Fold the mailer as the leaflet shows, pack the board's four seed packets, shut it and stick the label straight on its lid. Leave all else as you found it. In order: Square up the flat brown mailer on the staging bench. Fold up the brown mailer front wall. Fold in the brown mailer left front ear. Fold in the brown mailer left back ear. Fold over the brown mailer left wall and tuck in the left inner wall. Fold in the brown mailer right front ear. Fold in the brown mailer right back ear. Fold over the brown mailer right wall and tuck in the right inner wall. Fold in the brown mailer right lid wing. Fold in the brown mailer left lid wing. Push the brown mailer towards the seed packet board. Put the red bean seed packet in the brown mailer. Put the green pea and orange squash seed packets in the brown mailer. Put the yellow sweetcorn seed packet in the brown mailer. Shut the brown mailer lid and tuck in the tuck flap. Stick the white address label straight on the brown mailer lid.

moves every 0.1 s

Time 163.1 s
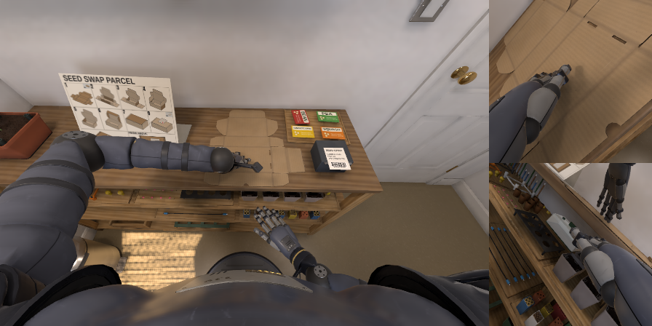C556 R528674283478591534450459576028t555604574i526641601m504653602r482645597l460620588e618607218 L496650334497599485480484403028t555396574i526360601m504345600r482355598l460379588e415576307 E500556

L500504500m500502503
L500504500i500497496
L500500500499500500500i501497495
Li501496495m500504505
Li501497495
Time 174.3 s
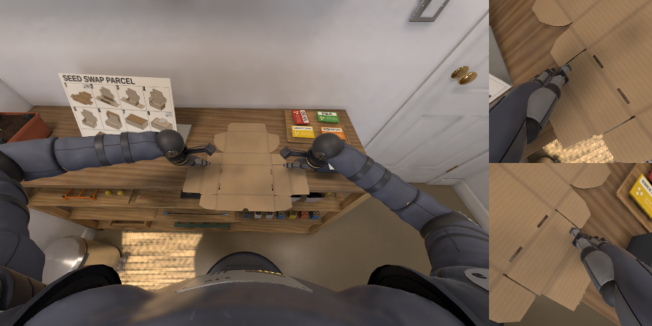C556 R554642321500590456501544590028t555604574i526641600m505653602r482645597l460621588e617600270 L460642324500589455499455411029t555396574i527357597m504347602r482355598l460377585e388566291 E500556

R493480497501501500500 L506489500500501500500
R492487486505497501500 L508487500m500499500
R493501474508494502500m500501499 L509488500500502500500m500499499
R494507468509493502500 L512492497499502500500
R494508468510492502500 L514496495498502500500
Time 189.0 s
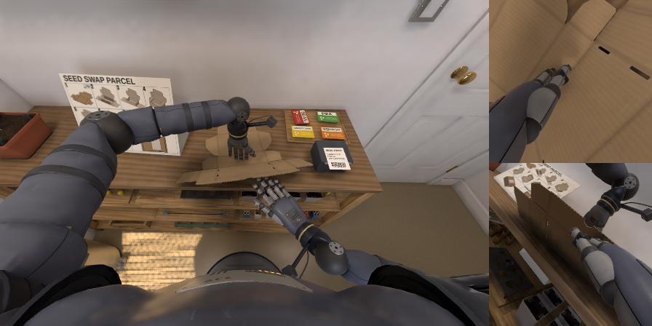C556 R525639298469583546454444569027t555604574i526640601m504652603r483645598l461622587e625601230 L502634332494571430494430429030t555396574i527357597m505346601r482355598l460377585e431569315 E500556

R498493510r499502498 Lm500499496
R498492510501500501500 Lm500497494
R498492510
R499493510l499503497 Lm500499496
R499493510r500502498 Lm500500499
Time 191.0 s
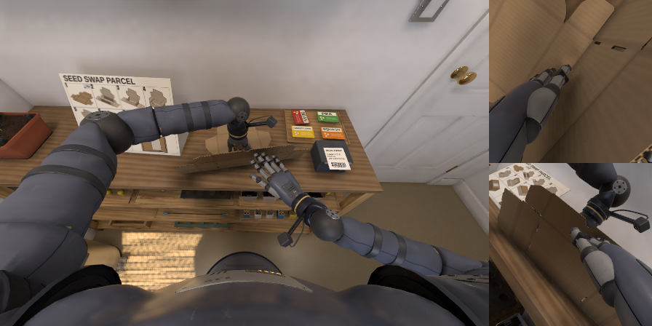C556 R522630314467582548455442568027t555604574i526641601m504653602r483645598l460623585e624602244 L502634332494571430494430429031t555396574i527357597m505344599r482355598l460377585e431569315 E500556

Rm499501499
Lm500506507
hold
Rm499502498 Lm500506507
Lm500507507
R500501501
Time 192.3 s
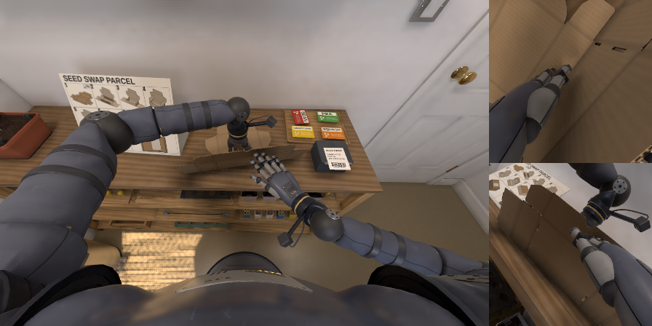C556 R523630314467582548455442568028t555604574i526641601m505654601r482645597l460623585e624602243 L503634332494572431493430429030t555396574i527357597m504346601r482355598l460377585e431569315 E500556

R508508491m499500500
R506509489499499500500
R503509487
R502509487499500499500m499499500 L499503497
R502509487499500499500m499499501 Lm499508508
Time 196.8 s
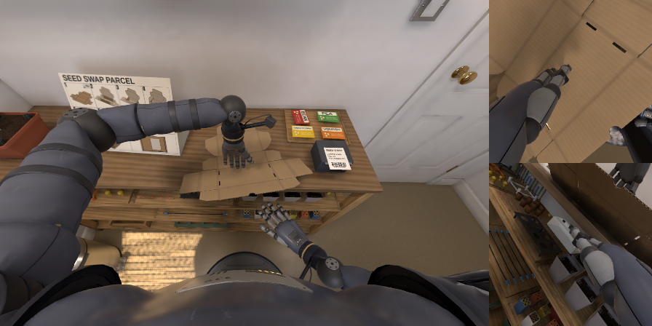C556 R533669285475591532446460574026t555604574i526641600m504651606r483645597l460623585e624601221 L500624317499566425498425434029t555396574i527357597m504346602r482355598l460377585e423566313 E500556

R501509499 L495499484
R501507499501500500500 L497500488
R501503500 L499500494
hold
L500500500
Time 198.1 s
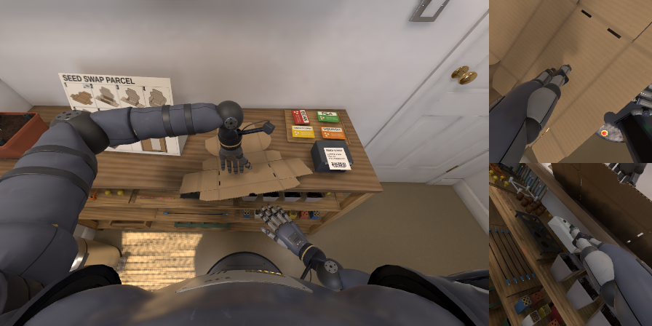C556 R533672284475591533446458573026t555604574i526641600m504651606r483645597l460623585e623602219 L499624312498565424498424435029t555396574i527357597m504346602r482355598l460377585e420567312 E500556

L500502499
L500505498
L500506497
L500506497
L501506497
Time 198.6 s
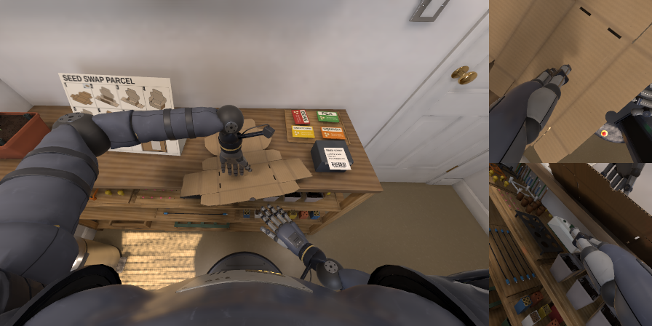C556 R533672284475591533446458573026t555604574i526641600m504651606r483645597l460623585e623602219 L499627311498565424498424435029t555396574i527357597m504346602r482355598l460377585e420568312 E500556

L501505497
L500505497
L500506497
L500506498
L500506498
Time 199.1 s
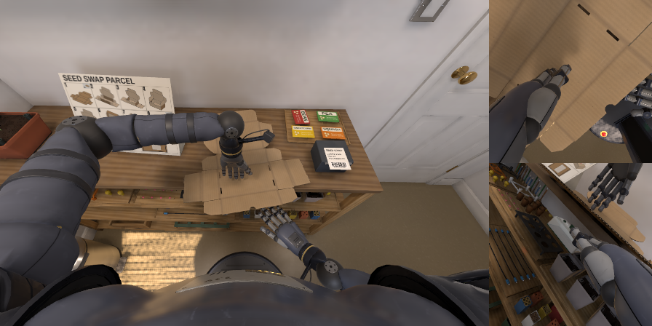C556 R533672284475591533446458573026t555604574i526641600m504651606r483645597l460623585e623602219 L499630309498565424498424435029t555396574i527357597m504346602r482355598l460377585e421570311 E500556

L500506498
L501506498
L501506499
L500506500
L499506500
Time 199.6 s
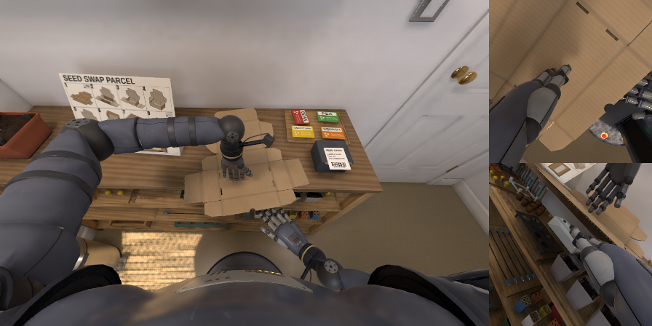C556 R533672285475591533446458573026t555604574i526641600m504651606r483645597l460623585e623602220 L500632309498566425498425434029t555396574i527357597m504347603r482355598l460377585e421571312 E500556

L499508499m501499498
L499508500
hold
hold
Lm502498498
hold
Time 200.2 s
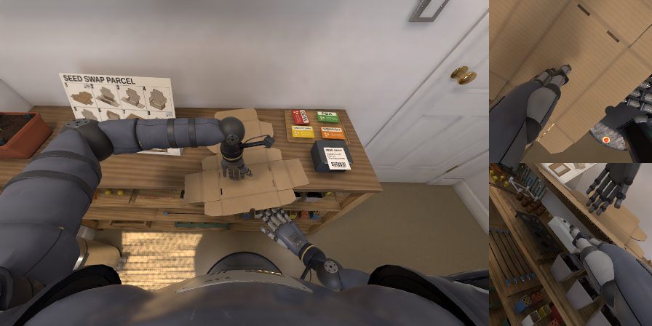C556 R533672285475591533446458573026t555604574i526641600m504651606r483645597l460623585e623602220 L500633310499569427498427431028t555396574i527357597m504349604r482355598l460377585e421571312 E500556

L499506499495500500500
Lm502497497
Lm502497496
Lm502496496
R500497501
R500494500
R500493500 Lm502495494
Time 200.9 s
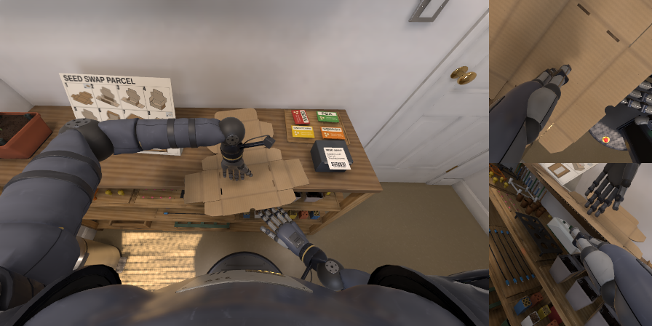C556 R533670284475591533446458573026t555604574i526641600m504651606r483645597l460623585e623601220 L500633309499569427499427431029t555396574i527357597m504348604r482355598l460377585e421571312 E500556

R501493501
R501492501r500500501
R500492501 Lm503495494
R499492502r499501498
R499492502r499504495 Lm503495493
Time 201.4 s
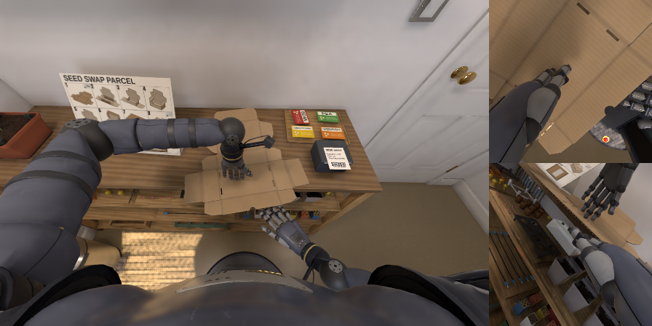C556 R533666284475591533446459573026t555604574i526641600m504651606r482642601l460623585e625599221 L500633309499568427499427432029t555396574i527357597m504347603r482355598l460377585e421571312 E500556

R500492502r500504495 Lm503494491
R500492503 Lm502497495
R499491503r500502497 Lm501497495
R499491503 Lm501498497
R499491504r501505494 Lm501497495
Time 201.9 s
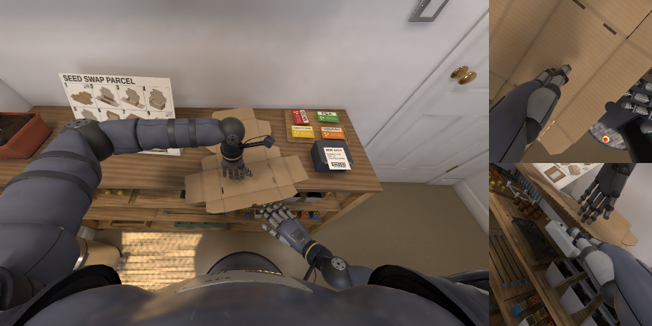C556 R533662285475591532446459573026t555604574i526641600m504650606r482640602l460623585e627597223 L500633310499568427499427432030t555396574i527357597m505345600r482355598l460377585e421571312 E500556

R499492504500499500500m500503496 Lm501498497
R499492504500499499500m500503495 Lm501497495
R499491505500500499500r502507492 Lm501499497
R498492505r502508491 Lm501498495
R498492506500499499500r502508490 Lm500499497
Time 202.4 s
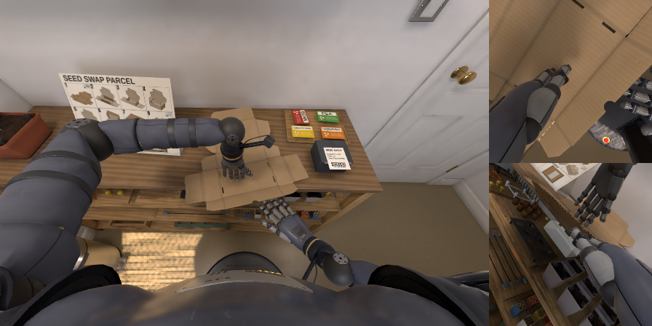C556 R533658286476592531446461574026t555604574i527641600m504650606r482641601l460623585e628596226 L500633310499569427498427431030t555396574i527357597m505344599r482355598l460377585e421571312 E500556

R498491507500499499500r502509490 Lm500498495
R498491507499499499500r502509489 Lm500498495
R498492506499499498500m500503496r502509489 Lm500498495
R499492505499499498500 Lm500498495
R499495504 Lm500498494
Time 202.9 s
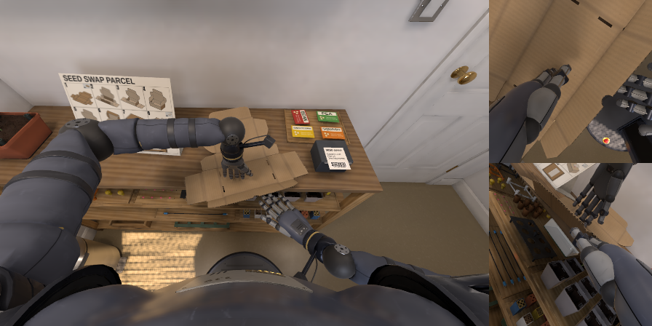C556 R533655289478594528444465575026t555604574i527641600m504650606r483645598l460623585e629595231 L500633310499569428498428431032t555396574i527357597m505341595r482355598l460377585e421571312 E500556

Rr501508489 Lm499498494
Rr500507489 Lm499500496
Lm498504503
Rr500505492 Lm498504506
Rr499498502 L498504499m498505509
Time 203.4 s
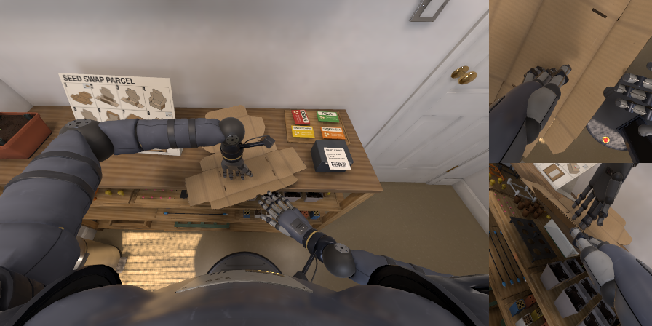C556 R533654289478594528444465575025t555604574i527641600m505647609r483651590l460623585e630595231 L500633309499568427498427432033t555396574i527357597m505339587r482355598l460377585e421571311 E500556

Rm500507492r499497504 Lm498506510
Rm500507490r499497505 Lm498507511
Rm500508489 Lm497508512
Rm500508489 Lm497509513
R500500499m500508488r500499500 Lm497509513
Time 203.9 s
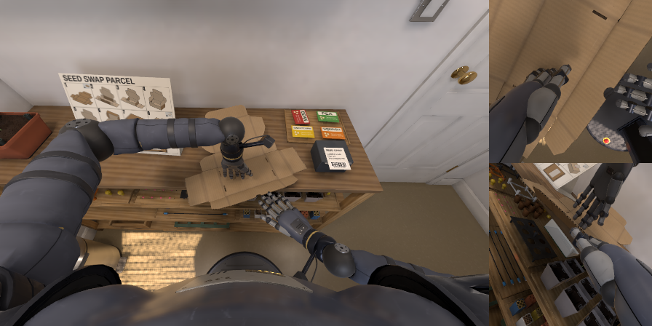C556 R533655289478594528444465575026t555604574i527641600m505649608r482647596l460623585e630595231 L500633310499569427498427431033t555396574i527357597m505339591r482355598l460377585e421571311 E500556

R502505492m499508488r500498501 Lm497511514
R506510485500501500500m499508487r500498502e502495489 Lm497511514
R514504489500503500500m499507488 Lm498510513
R521496499499506499500m500500498 Lm498510513
R520491511496508497500m500498504
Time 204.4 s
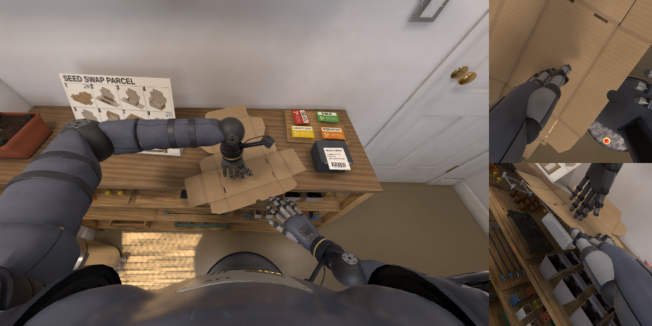C556 R540656286481594528448467579029t555604574i527641600m504656597r483644598l460623585e632590227 L500633310499569428498428431032t555396574i527357597m504342596r482355598l460377585e421571311 E500556

R515489519493508496500 Lm498512514
R511486525490508495500m500498504
R509485526489508494500 Lm499513514
R508485526488508493500 Lm499514514
R507485526488508494500i500500499 Lm499514514
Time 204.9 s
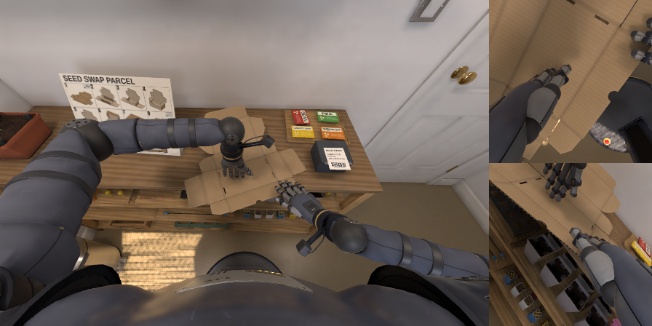C556 R546648298494599510459488591028t555604574i527641600m504654602r483644598l460623585e633589239 L500633310499569428498428431030t555396574i527357597m504346601r482355598l460377585e421571311 E500556

R506486527488508495500
R506487528488508495500i500500499 Lm499511511
R502489530488508496500i500504495
R499491532489509497500 Lm500511511
R498492534489509498500
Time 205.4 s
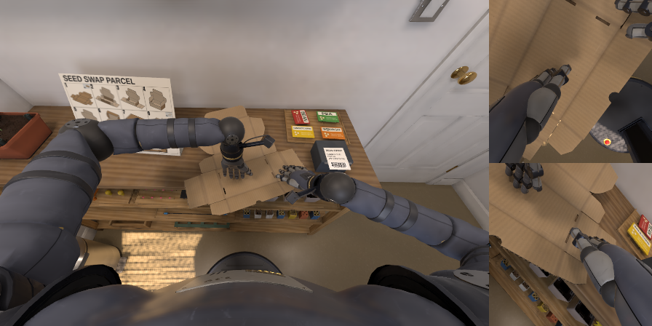C556 R548642314501599489474511596028t555604574i526640601m504654602r483644598l460623585e627595256 L500633310499570428498428430029t555396574i527357597m504347602r482355598l460377585e421571311 E500556

R498493534489509498500
R498493535490509498500e479506536
R498493534490509498500 Lm500510510
R498493534489509498500
R498493534489509498500
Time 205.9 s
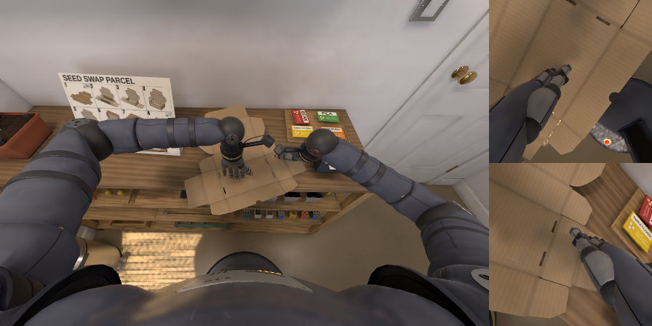C556 R547638332501595467491532594028t555604574i526640601m504654602r483644598l460623585e615598275 L500633310499570428498428430029t555396574i527357597m504347603r482355598l460377585e421571311 E500556

R498493534490510498500
R498495533491509498500
R498505529493506498500
R498514523
R498512513 Lm500509509
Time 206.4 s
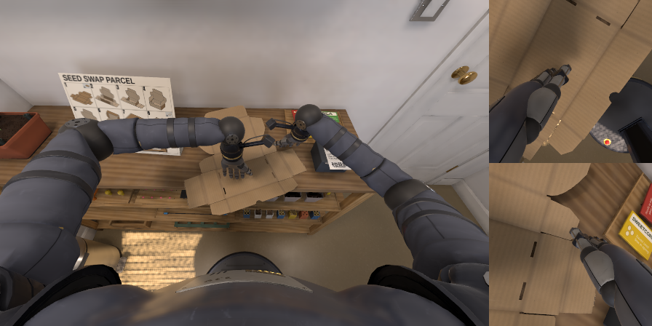C556 R546640346499589455502545589028t555604574i526640601m504654602r483644598l460623585e603597288 L500633310499570428498428430029t555396574i527357597m504347603r482355598l460377585e421571311 E500556

hold
R500500500
hold
L498505495495500500500
R500501500 L497506496499503500500m500509509
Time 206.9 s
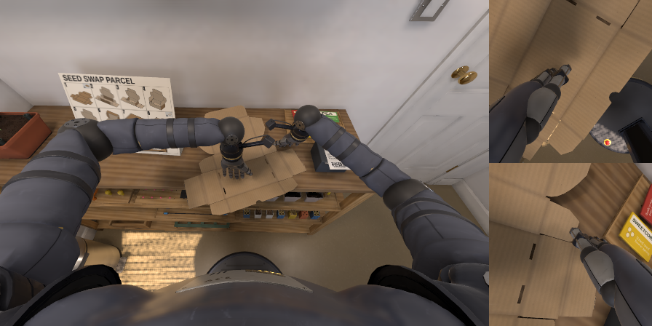C556 R546640346499590456502544590028t555604574i526640601m504654602r483644598l460623585e602598288 L499633310498570429498429430029t555396574i527357597m504347603r482355598l460377585e420571311 E500556

R500501499 L496507497504505500500e497498499
R500501498 L495510495508505499500
R500502498 L495512492510505498500
L494514491511505498500m500505504
R499502499 L494515492511504499500m500504504
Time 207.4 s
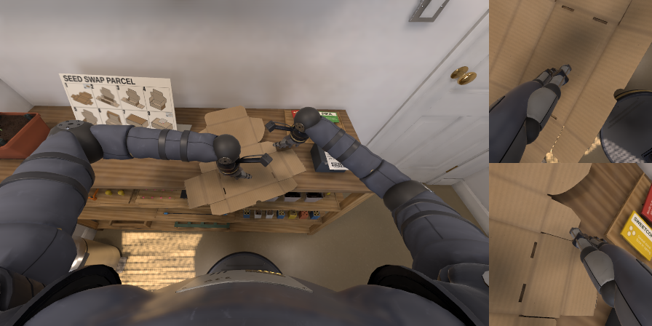C556 R546641346499590456502544590028t555604574i526640601m504654602r483644598l460623585e603598288 L497639309494585447488447416026t555396574i527357597m504353608r482355598l460377585e417571310 E500556

R500502499 L495516492511504499500m500503503
R500502499 L494516491511504498500m500502502
R500502499 L494516491511504498500m500498498
R500502499 L494516492511504498500m500497497e495508495
R500502499 L494515492511504499500m500499499
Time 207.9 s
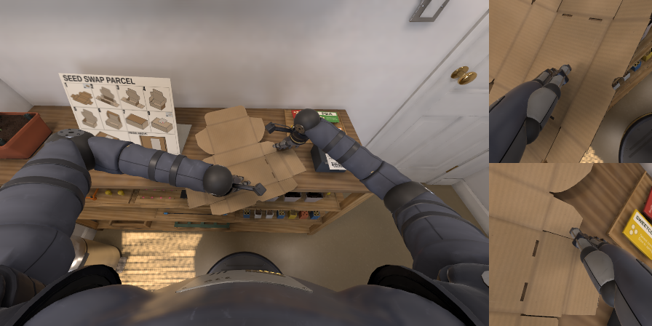C556 R546642345499590456502544590028t555604574i526640601m504654602r483644598l460623585e603598287 L495645306495596472480471406028t555396574i527357597m505350605r482355598l460377585e413574307 E500556

L495514493511504499500m500499499
Rm500501499 L497510496506503499500m500499499
R500501500 Lm500499498
Rm500501498
Rm500498502
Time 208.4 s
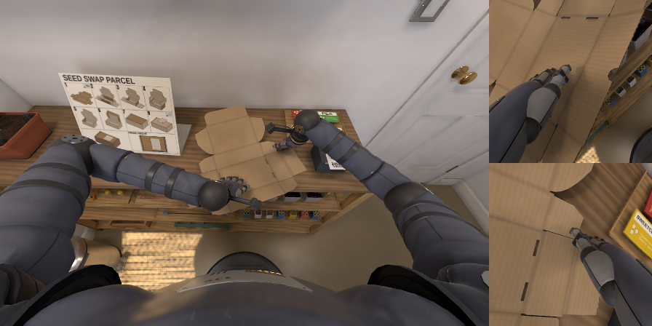C556 R546642345499590456502544590028t555604574i526640601m504655600r483644598l460623585e603599287 L494648304495598480476480405029t555396574i527357597m504347601r482355598l460377585e412577305 E500556

Rm500498501 Lm500500501
Lm501500500
Lm501501502
hold
Rm501500500
hold
R501500499 Lm500501501
R502501495m500500501
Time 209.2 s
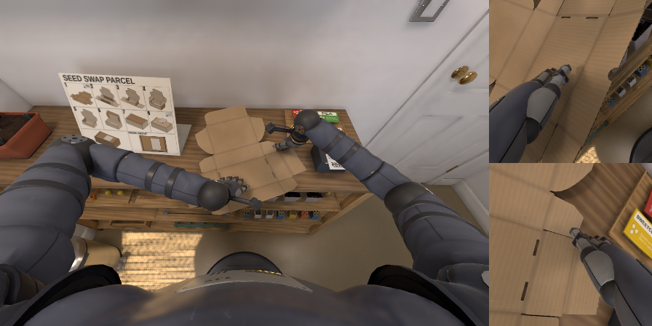C556 R546642344499590456502544590028t555604574i526640601m505653601r483644598l460623585e603599287 L494648304495598480477480405030t555396574i527357597m504346602r482355598l460377585e412577305 E500556

R503501492
R503501492
R504501492 Lm500502502
R504501493m499498502
R505500493m499498503
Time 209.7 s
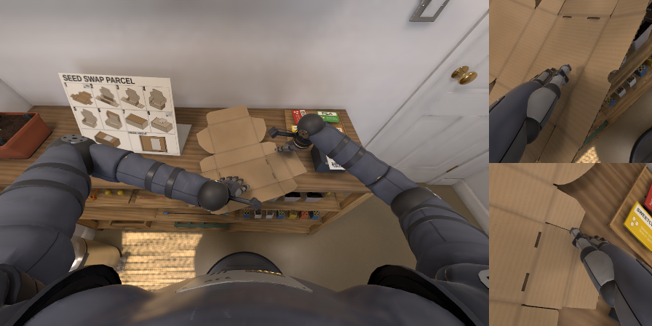C556 R548642340499590457502543590028t555604574i526640601m505655600r483644598l460623585e606599283 L494648304495598480476480405030t555396574i527357597m504346601r482355598l460377585e412577305 E500556

R505500493m499497503
R505500492
R504500492m499499501
R504500492m499498502
R504500493
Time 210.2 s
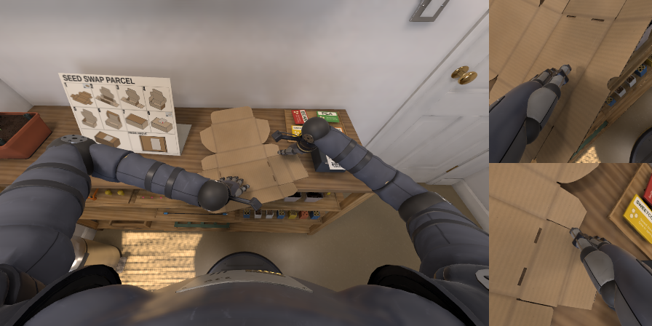C556 R551642336499590457502543590028t555604574i526640601m504654601r483644598l460623585e609599280 L494648304495598480476480405029t555396574i527357597m504346602r482355598l460377585e412577305 E500556

R504501493
R504501492m500498502
R504501492
R504501492m500498503 Lm500502503
R504500492
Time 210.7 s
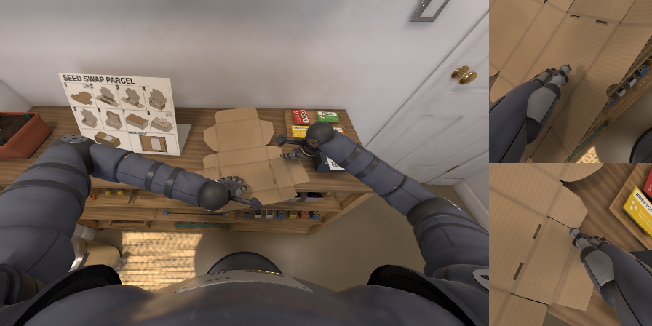C556 R553642332499590457502543590028t555604574i526640601m505654602r483644598l460623585e613599277 L494648304495598480476480405029t555396574i527357597m504346602r482355598l460377585e412577305 E500556

R503500492
R503501492 Lm500501502
R503501492m499499502 Lm500501501
R503500492m499499501
R503500492m499497502 Lm500502502
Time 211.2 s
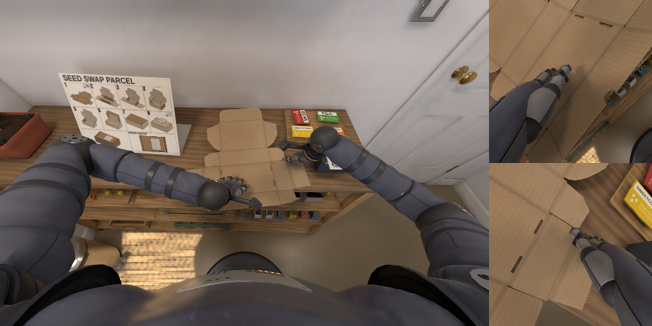C556 R554642328499590457502543590028t555604574i526641601m504654601r483644598l460623585e615598274 L494648304495598481476480405029t555396574i527357597m504347602r482355598l460377585e412577305 E500556

R503501492m500497503 Lm500502502
R503501492m500498502 Lm500501500
R503500492m500498503
R503500492m500498503 Lm500500499
R502501491 Lm500500498
